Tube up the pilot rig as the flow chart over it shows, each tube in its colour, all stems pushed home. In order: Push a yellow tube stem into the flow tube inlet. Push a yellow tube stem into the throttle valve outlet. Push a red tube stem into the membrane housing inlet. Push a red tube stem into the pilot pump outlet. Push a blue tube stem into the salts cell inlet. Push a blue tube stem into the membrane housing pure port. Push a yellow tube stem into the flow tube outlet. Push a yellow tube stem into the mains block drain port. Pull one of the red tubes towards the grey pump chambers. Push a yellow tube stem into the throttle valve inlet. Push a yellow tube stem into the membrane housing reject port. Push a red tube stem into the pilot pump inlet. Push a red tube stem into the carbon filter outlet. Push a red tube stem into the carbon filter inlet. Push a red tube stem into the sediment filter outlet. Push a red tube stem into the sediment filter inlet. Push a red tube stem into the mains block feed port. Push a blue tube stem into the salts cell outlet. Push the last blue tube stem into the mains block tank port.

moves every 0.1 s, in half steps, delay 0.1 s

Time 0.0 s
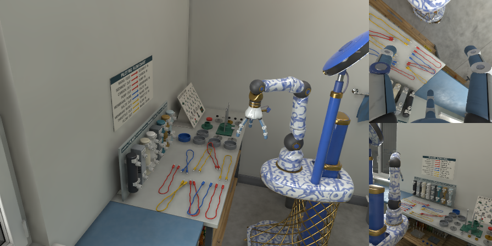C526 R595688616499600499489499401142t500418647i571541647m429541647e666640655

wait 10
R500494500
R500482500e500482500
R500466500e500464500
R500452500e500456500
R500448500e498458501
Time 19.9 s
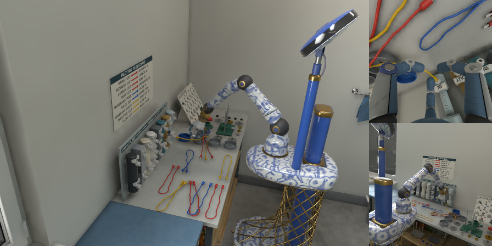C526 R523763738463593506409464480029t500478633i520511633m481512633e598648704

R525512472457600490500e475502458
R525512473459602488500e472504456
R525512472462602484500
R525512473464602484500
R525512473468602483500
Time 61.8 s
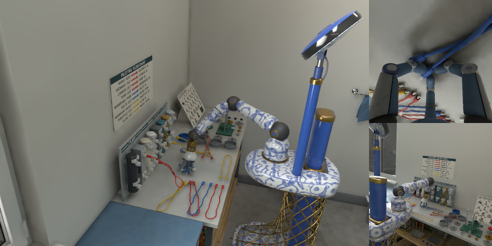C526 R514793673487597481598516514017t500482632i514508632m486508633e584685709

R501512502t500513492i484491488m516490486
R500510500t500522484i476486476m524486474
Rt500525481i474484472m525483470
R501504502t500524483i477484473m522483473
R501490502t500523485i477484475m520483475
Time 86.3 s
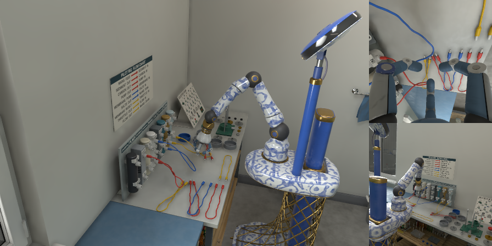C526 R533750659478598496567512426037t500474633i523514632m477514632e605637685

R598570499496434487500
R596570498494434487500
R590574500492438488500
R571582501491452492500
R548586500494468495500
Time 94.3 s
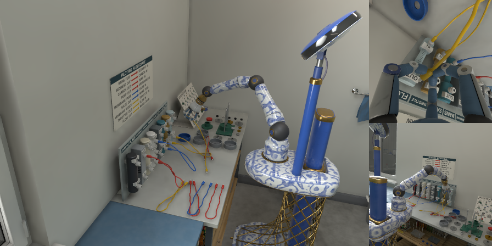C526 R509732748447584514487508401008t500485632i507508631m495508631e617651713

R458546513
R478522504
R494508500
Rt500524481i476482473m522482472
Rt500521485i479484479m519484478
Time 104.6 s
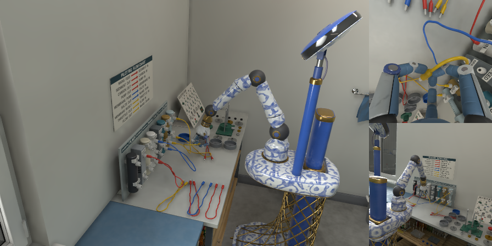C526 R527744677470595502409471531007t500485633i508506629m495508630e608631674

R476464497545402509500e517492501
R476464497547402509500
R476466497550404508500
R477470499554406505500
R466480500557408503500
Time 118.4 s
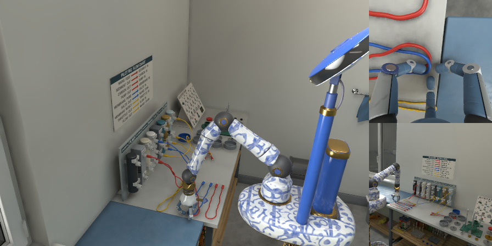C526 R515792572500600501430501429023t500481633i516510632m483510632e555661589

Rm504497500
R499502498t500504500m505497500
Rt500504500i496497500m504497500
R500502500i496497500m504497500
Rt500504500m505497499
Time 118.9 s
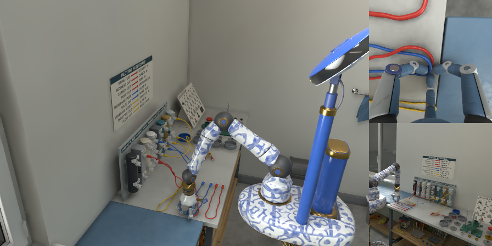C526 R515793572500600501430501429011t500487632i512507632m489506633e555661589

Rt500504500i496498500
Rt500499500i496498500m505497499
Rm505497499
Ri495497499m501499499
Ri495497500
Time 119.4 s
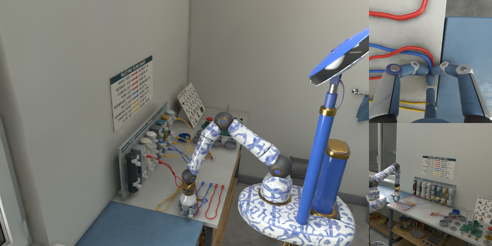C526 R514793572500600501430501429005t500487632i508505633m492504634e555661589

R500500500i495497500
R500496500i498499499m502499499
R501490502t500505498i493496494m508496495
R501484502t500509494i488493488m513493490
R500480500t500511493i485491486m514492488
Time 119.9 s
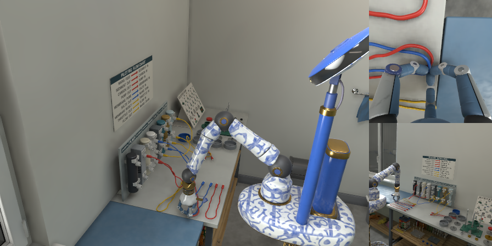C526 R514791572500600501430501429002t500487632i506504634m494504632e555660589

R500484500t500511493
hold
hold
R495492485
R489484470
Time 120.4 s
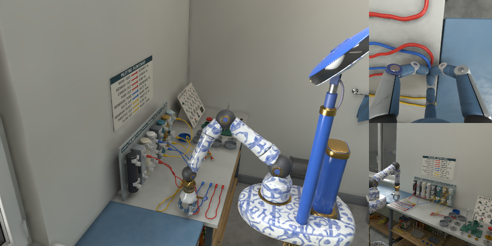C526 R514789572500600501430501429002t500488632i506504633m494504632e557658590

R486480460
R483480457
R482480455
R482482453
R481486451
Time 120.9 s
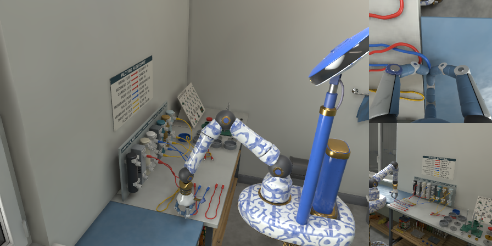C526 R510783560500600501430501429002t500488632i506504633m494504632e555657584

R480490450
R479494446
R479496444
R479498444
R479498444
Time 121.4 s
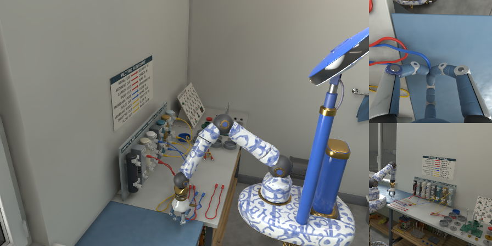C526 R505782546500600501430501429002t500488632i506504633m494504632e552658576

R477498444
R479498446
R479500446
R479498444e486522473
R478498442
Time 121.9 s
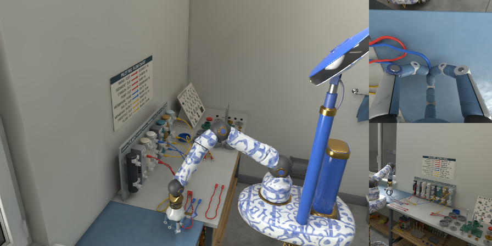C526 R499781531500600501430501429002t500488632i506504633m494504632e548663567

R477498446
R479500446
R479498444
R479498444
R477498444499500502500
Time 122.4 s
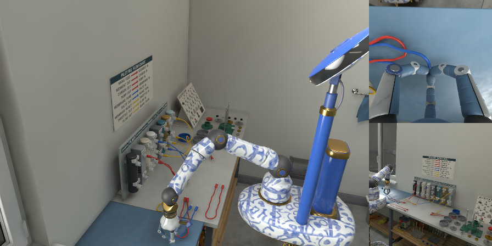C526 R493781516501600501430501429002t500488632i506504633m494504632e544669558

R479500444
R479500444
R481498451
R483498459
R491498476
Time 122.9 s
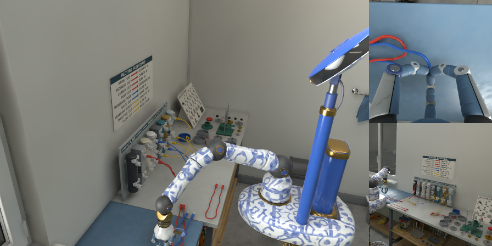C526 R488781501500600500430500429002t500488632i506504633m494504632e542677548

hold
hold
hold
R500500500
R501496502
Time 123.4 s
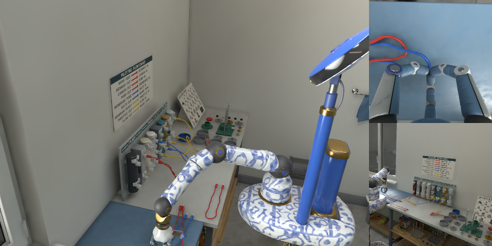C526 R487781499499600500430500429002t500488632i506504633m494504632e542679545

R502482508
R506462513
R508444520499500498500
R510432526
R511426528
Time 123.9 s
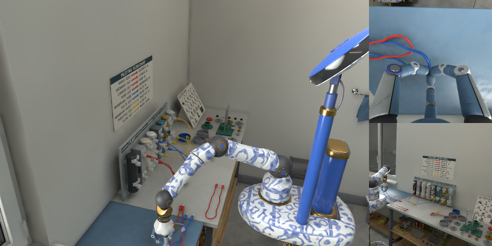C526 R488772503500600500430500429002t500488632i506504633m494504632e544673548

R511424528
R511426528e521456529
R511426528e521460529
R511426530
R512426532
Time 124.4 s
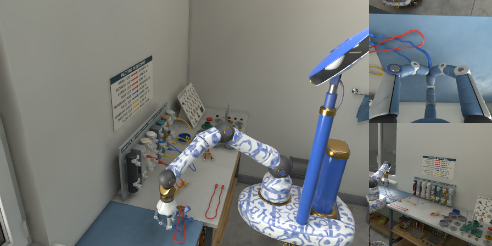C526 R491752510500600500430500429002t500488632i506504633m494504632e550659556

R515428535
R514426540
R515426543
R518426545
R518426545
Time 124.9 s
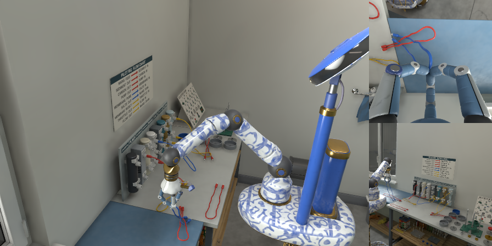C526 R495732521500600500430499429002t500488632i505504633m494504632e560647563

R518428547501500498500
R516430547
R518428547
R518428547
R518428547
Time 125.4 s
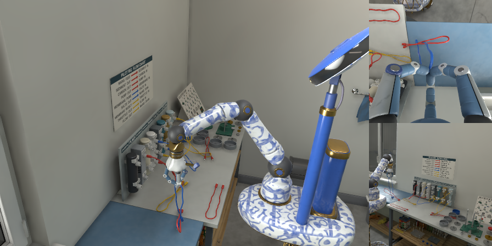C526 R500712534500600500430500429002t500488632i505504633m494504632e571637569

R516428545m514492488
R518430545e529482514
R515444537
R511458528
R505478515
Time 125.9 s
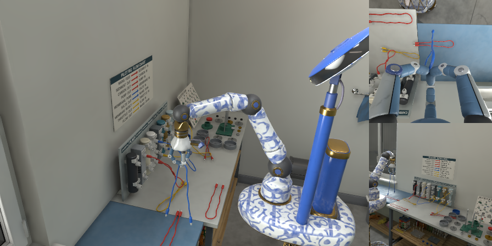C526 R504695545500600500430500429002t500488632i505504633m494504632e580632572

hold
hold
hold
hold
hold
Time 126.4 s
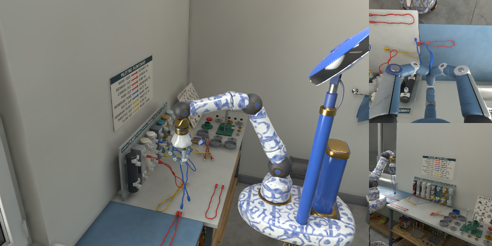C526 R504693546501600500430500429002t500488632i505504633m494504632e581631572

hold
hold
hold
hold
hold
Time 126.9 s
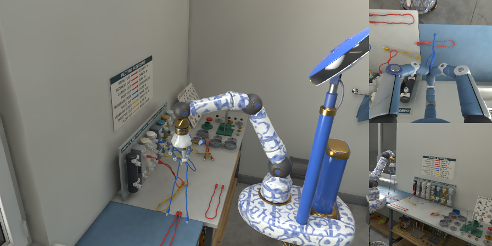C526 R504693546501600500430500429002t500488632i505504633m494504632e581631572

hold
hold
hold
hold
hold
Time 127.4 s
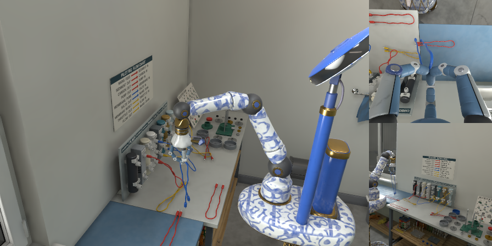C526 R504693546501600500430500429002t500488632i505504633m494504632e581631572

hold
hold
hold
hold
hold
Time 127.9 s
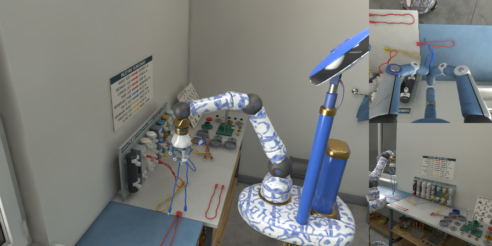C526 R504693546501600500430500429002t500488632i505504633m494504632e581631572

hold
hold
hold
hold
hold
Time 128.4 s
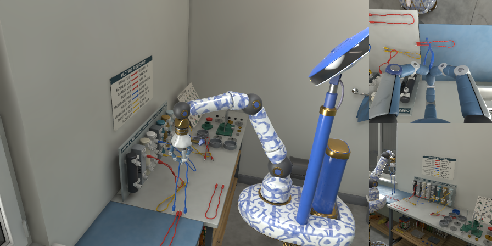C526 R504693546501600500430500429002t500488632i505504633m494504632e581631572

hold
hold
hold
hold
hold
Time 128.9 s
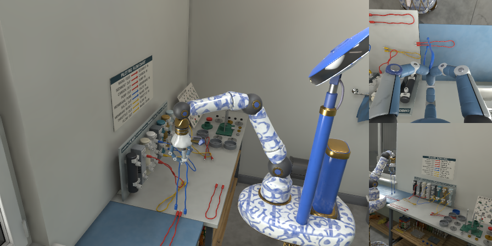C526 R504693546501600500430500429002t500488632i505504633m494504632e581631572

hold
hold
hold
hold
hold
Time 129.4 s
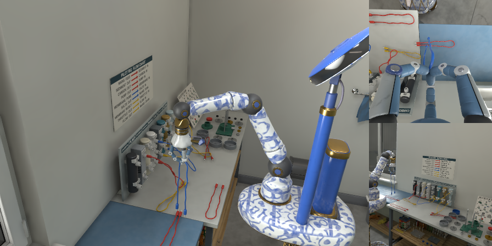C526 R504693546501600500430500429002t500488632i505504633m494504632e581631572

hold
hold
hold
hold
hold
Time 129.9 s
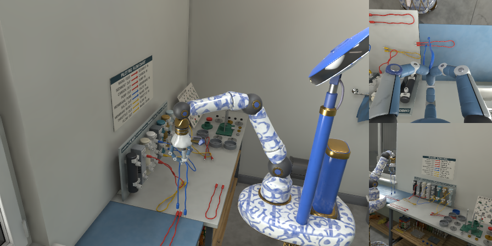C526 R504693546501600500430500429002t500488632i505504633m494504632e581631572

hold
hold
hold
R511502515500518500500
R523506535499538498500
R541510559499562498500
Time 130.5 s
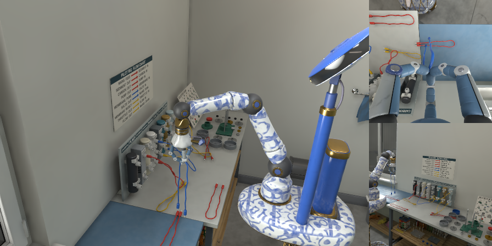C526 R505693547501600500426500433002t500488632i505504633m494504632e582630572

R552514576499584496500
R562516586499596496500
R563518592500602494500
R564520593500604494500
R563520596501604491500
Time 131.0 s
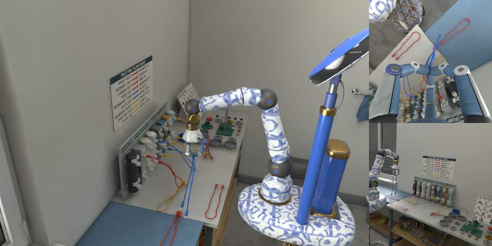C526 R519698567503600497400503503002t500488632i505504633m494504632e598624571

R559518597503606491500
R552518597503604491500
R553520599503604491500
R557518600505604490500
R565518595507604488500
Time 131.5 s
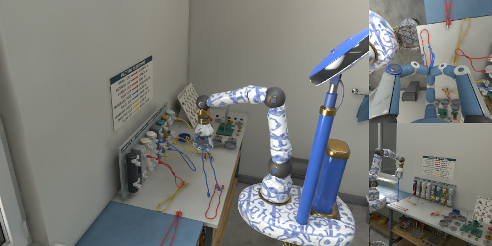C526 R534703594506600494448508585002t500488632i505504633m494504632e605622571

R569518590507602488500
R572518585507600488500
R569516575507592489500
R552514560505570490500
R532510543504548493500
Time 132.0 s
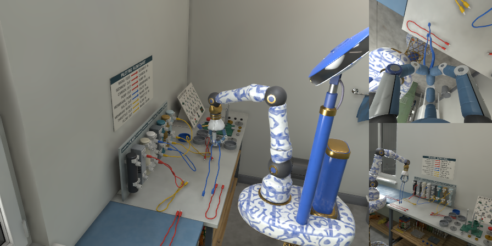C526 R552708618509599491538505592002t500488632i505504633m494504632e608622574

R513504523503524497500
R504500507502508499500
R501498498502500499500
R499500498
hold
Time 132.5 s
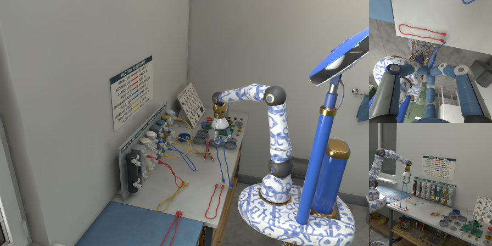C526 R557709623510599491558502581002t500488632i505504633m494504632e607623576

hold
hold
B500497500
B500489500
B500479500
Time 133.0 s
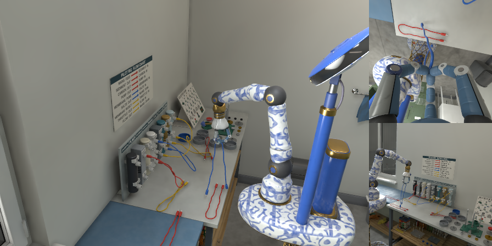C526 R557709623510599491558502581001t500488632i505504633m494504632e607623576

B500469500
B501461500
B501454500
B501450501
B500449501
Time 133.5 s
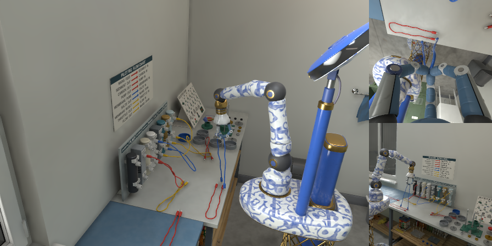C526 R561709640510599491558502581001t500488632i505504633m494504632e612623593

B500449500
B500452500
B501457500
B501464500
B500473500
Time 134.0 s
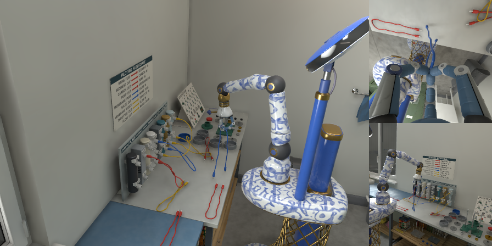C526 R568709666510599491558502582001t500488632i505504633m494504632e618623619

R499498498 B500484500
hold
hold
hold
hold
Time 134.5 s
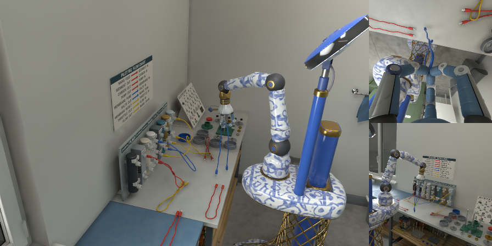C526 R569709673510599491558502582001t500488632i505504633m494504632e620623626

hold
hold
hold
hold
hold
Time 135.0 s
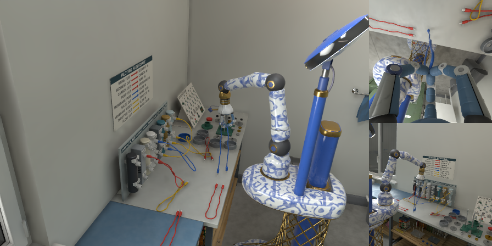C526 R570709673510599491558502582001t500488632i505504633m494504632e620623626

hold
hold
hold
hold
R504512513501500502500
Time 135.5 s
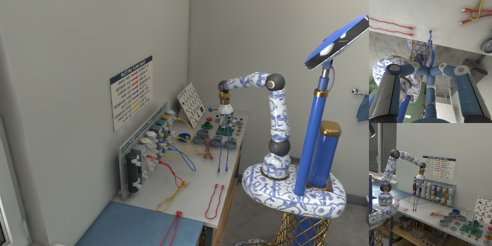C526 R570709673510599491558502582001t500488632i505504633m494504632e620623626

R508530533503500503500
R513550557506500505500
R518566572506500506500
R521578583507500508500
R522582587507500508500
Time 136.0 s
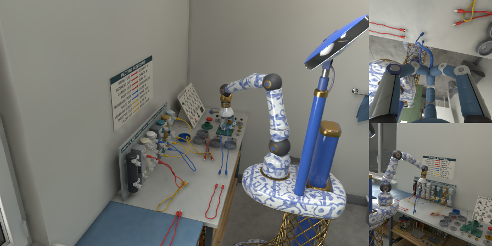C526 R572719684507600494558501582001t500488632i505504633m494504632e617625632

R520582586509500508500
R519582582508500506500
R518578574506500505500
R516574566504500505500
R514570560
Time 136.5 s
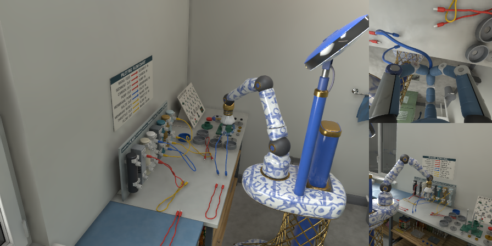C526 R577741706501600498558501581001t500488632i505504633m494504632e612633650

R511570557
R509568551e494546556
R511568549
R510570545
R508576541
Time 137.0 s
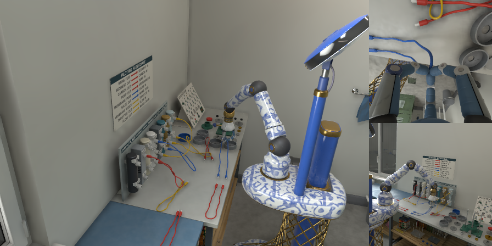C526 R580760721500600499558501582001t500488632i505504633m494504632e609646666

R506578534
R506578527
R504582522
R503582518
R502568512
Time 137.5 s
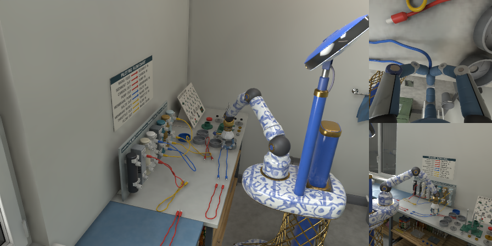C526 R582781730500600499558501582001t500488632i505504633m494504632e606661678

R502550506
R501526502
R500508500
hold
hold
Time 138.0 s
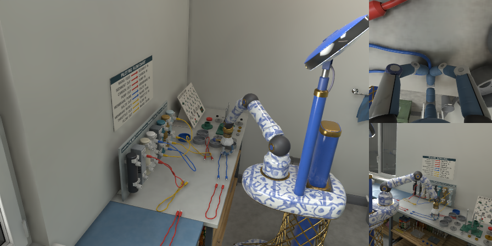C526 R582793732500600500558500582001t500488632i505504633m494504632e605670682

Rt500509494i488492489m511493490
Rt500502497i498498494m502498495
Rt500493500i510505499m491505499
Rt500491501i514507500m487507501
Rt500490502i515507502m486507502
Rt500495501i508504501m492504501
Rm497502500
